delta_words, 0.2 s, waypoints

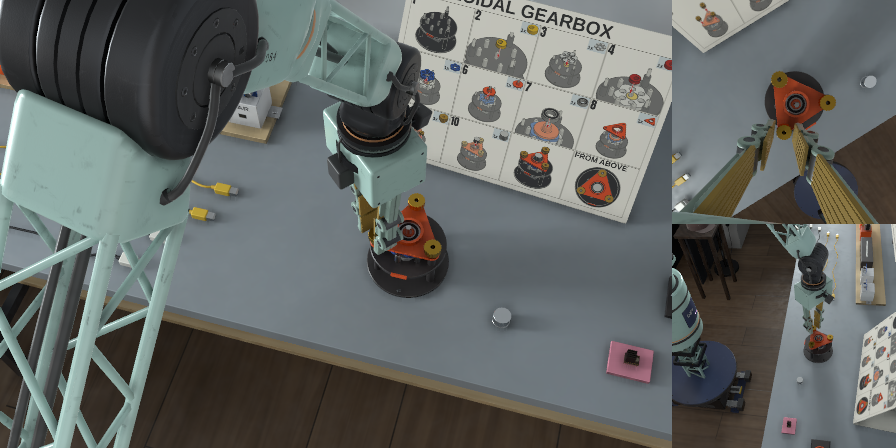R -2 1081 640, 0 100 0, 51 0 -86, 31. Camera 1204, -5 86 51, 100 6 0

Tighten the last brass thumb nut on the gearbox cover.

R ccw 16
